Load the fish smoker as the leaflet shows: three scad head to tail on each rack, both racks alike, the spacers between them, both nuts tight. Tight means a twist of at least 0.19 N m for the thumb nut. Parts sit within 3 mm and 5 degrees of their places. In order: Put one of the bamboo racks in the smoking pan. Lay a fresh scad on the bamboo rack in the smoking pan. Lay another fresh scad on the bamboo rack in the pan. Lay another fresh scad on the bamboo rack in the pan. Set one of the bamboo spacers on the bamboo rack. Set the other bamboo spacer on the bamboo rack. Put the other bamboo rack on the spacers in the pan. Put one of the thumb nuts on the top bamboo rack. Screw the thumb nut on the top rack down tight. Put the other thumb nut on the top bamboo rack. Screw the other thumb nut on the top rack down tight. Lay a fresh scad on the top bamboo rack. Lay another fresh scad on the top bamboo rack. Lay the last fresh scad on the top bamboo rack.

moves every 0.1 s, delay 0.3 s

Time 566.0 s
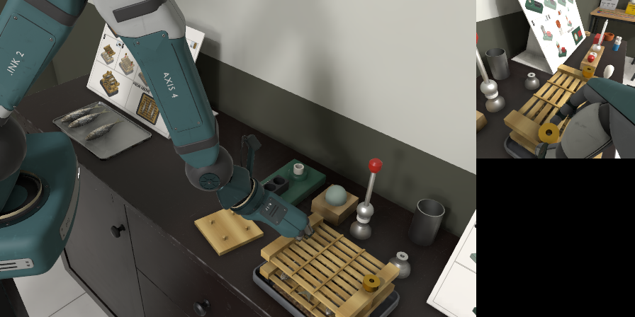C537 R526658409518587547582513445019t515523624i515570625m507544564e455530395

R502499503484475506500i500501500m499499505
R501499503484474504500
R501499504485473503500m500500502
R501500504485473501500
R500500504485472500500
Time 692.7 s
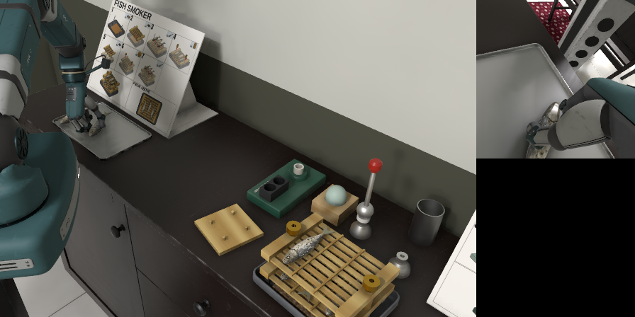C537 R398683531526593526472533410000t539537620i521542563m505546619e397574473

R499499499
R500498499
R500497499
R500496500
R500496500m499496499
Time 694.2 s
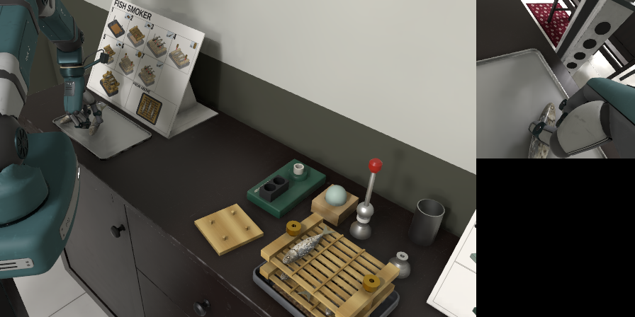C537 R397679531526593526472533410000t537539620i521542563m505550622e397571472

R503483497504511497500
R505481496505514496500m501494497
R508482496505517496500m501494496
R511485496505519496500
R513488495504520496500
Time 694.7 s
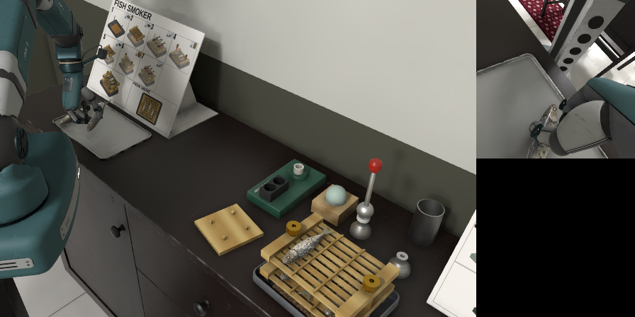C537 R399673530533591526461538416000t537539620i521542563m504548622e398565469

R515491495503521496500
R517493495503521496500
R518493494504522496500
R517492494504523496500
R517493494503523496500
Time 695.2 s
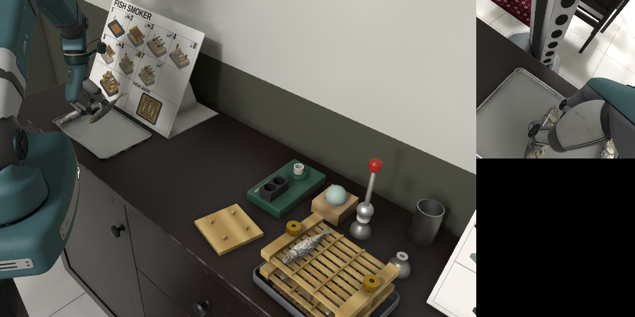C537 R407666527549585517437549440000t538539620i521542563m505545620e402558466

R519494495503523496500
R519493494504524497500
R520492493504524497500
R521494492502525497500
R523495493502525497500
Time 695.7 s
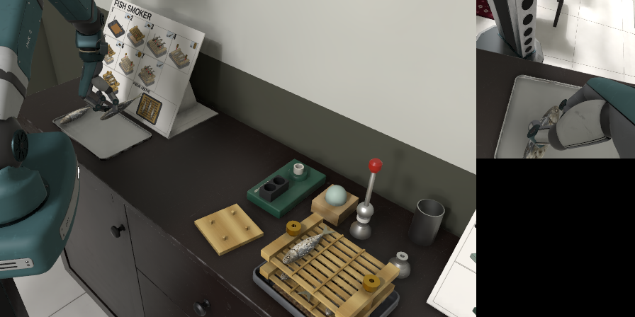C537 R418662523559581498421557476000t538539620i521542563m505545620e407552463

R525495492502526497500
R526496491501527497500
R527496491501526497500
R528496491501526497500
R528496490501527497500
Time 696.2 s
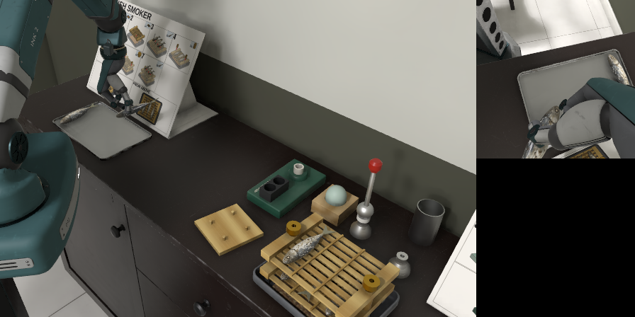C537 R431660518556578472423562518000t538539620i521542563m505545620e415549460

R528496489501528497500
R528495489501528498500
R529495488501528498500
R529495487501528498500
R529495486501528498500
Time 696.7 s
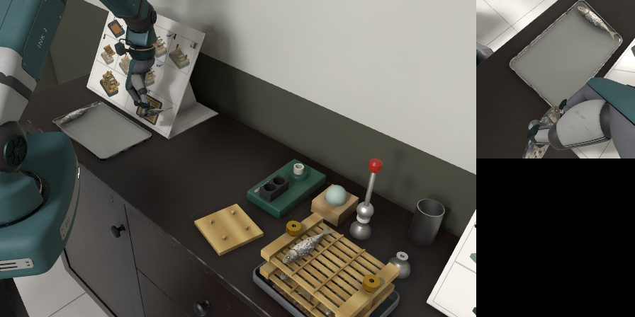C537 R446657511538577448446564555000t538539620i521542563m505545620e425547456

R528496484500528498500
R527497483500529498500
R527496482499529498500
R527496481499529499500
R527497480499529499500
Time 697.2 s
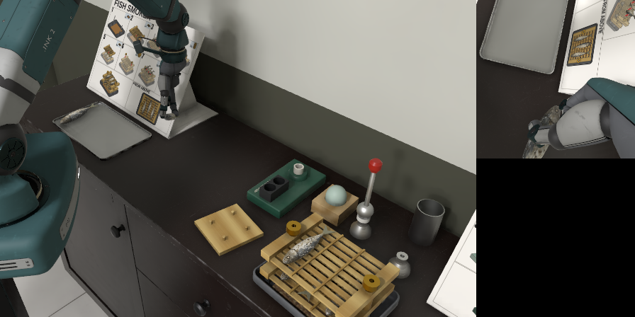C537 R461655503508576436486565575000t538539620i521542563m505545620e434545450

R527496480499529499500
R528495479499530498500
R528495478499530498500
R527496478499529499500
R526496478499530499500
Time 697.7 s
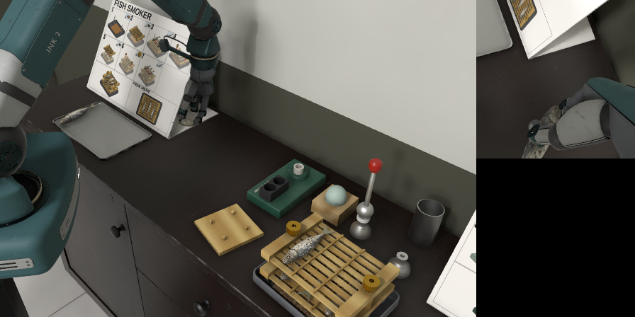C537 R475653492473575440530566569000t538539620i521542563m505545620e443543443

R526496479499530498500
R525495479499530498500
R524495478499529499500
R522495477498529499500
R520496474498530500500
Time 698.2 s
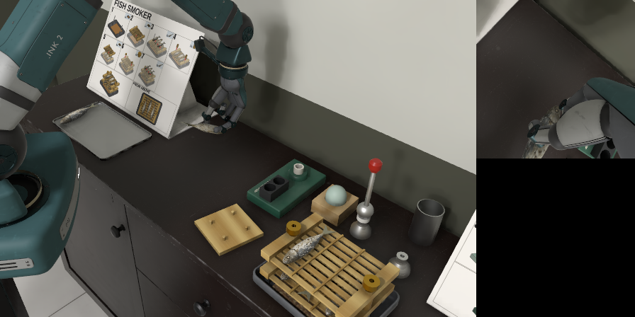C537 R489650481445576464564565540000t538539620i521542563m505545620e449540434

R518496472498530500500
R518496471498529499500
R518497471498529500500
R517497472498529500500
R516497472498530500500
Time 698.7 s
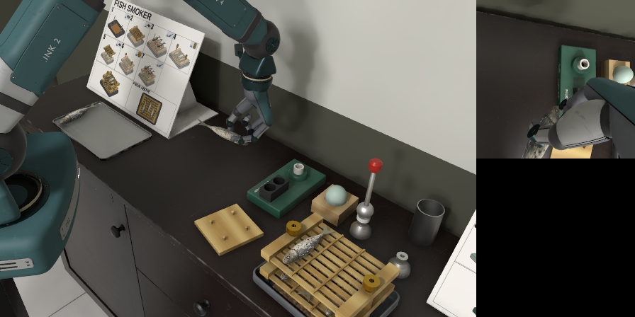C537 R500648468434575497575566496000t538539620i521542563m505545620e454538425

R515496472497529500500
R516496472497529500500
R516496473497529500500
R516497474497529500500
R515497475497529500500
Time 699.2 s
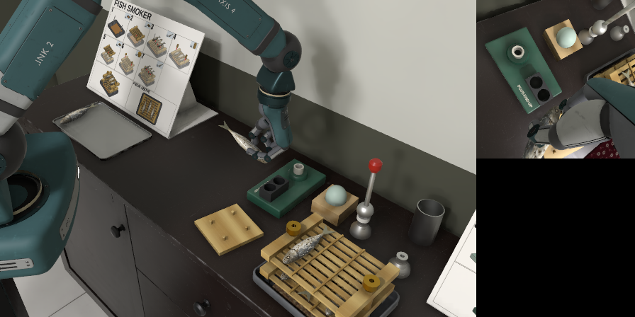C537 R510646453442576529560564453000t538539620i521542563m505545620e456536416

R515496475497528500500
R515497475497528500500
R514498475497528500500
R513499474497526501500
R511499474497523501500
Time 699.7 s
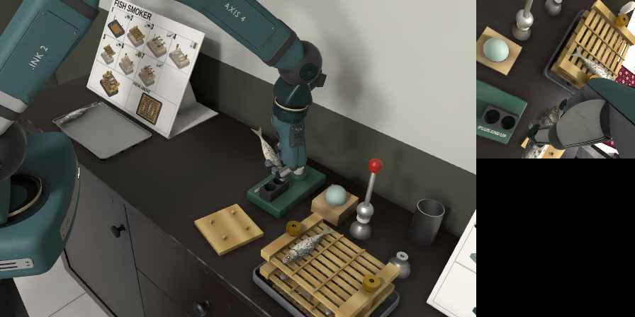C537 R520645439465578552525561425000t538539620i521542563m505545620e458535409

R509500473497521501500
R508500472497521501500
R508499472497520501500
R509499473497519501500
R510500475497519501500
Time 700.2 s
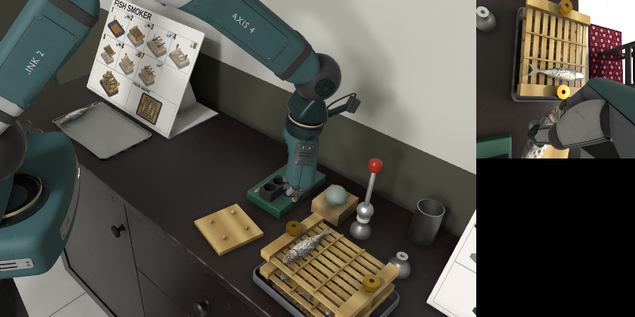C537 R527644424489581558488557418000t538539620i521542563m505545620e460535403

R510500476497519501500
R510499476497518502500
R510499476497518502500
R510500476497518501500
R510500477497518501500
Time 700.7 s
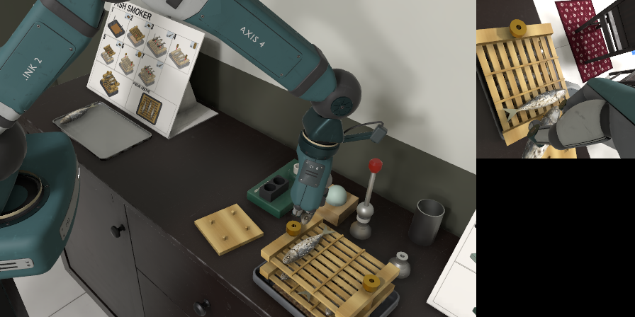C537 R533644409508584554457552426000t538540620i521542563m505545620e463537397

R510500478497517501500
R509501478497516502500
R509502478497515502500
R508505480498514502500
R508508481498513501500
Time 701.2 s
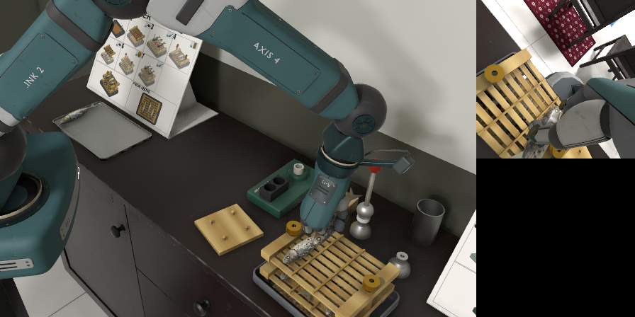C537 R540644395522587544434547442000t538540620i521542563m505544620e467541392

R507511482498511501500
R506513485499509501500
R505517489499506501500
R503520494499504501500
R502519498
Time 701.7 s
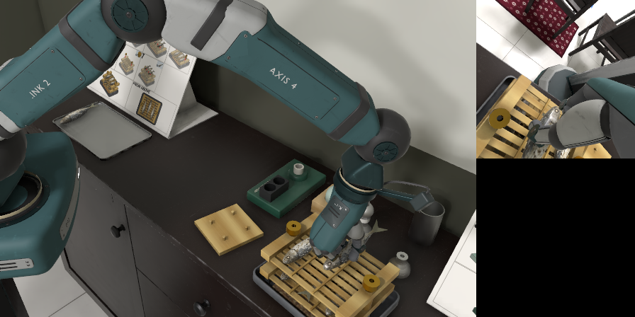C537 R544649384529589535421543457000t538540620i521542563m505544620e472547387

R500511500m500505503
hold
R500500500
Rm499504501
Rt505500499
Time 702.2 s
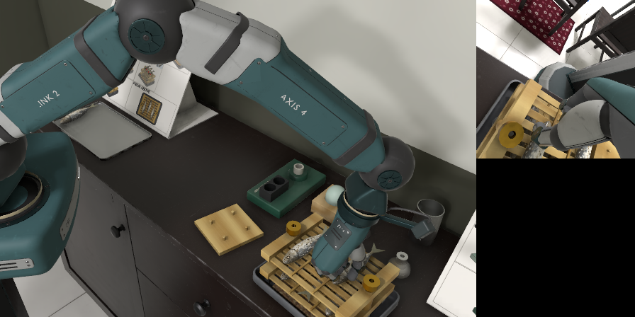C537 R545657382529590534419542459000t532541620i521542563m505546620e475551386

hold
Rt505500499
Rt504500499
Rt504501499
Rt503502498
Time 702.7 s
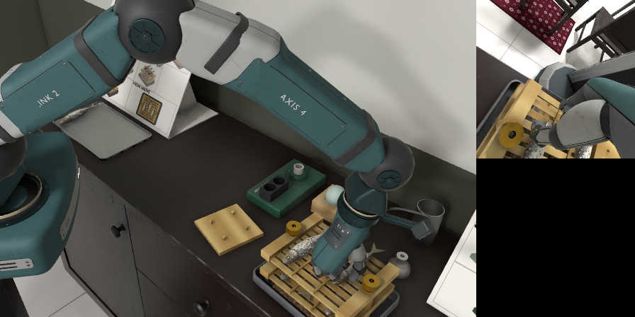C537 R545657382529590534419542459000t537541619i521542563m504550621e475551386

Rt503502498
Rt503501499
Rt503501499
Rt502501499
hold
hold
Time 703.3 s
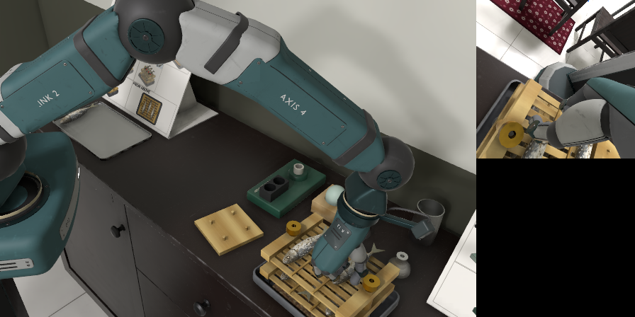C537 R545657382529590534419542459000t544544616i521542563m504550621e475551386

R501501504500499499500
R501501507500498498500
R502501508500498498500t500501499
R502502509500497497500
R502504509500497497500
R502504509500497497500
R502506506
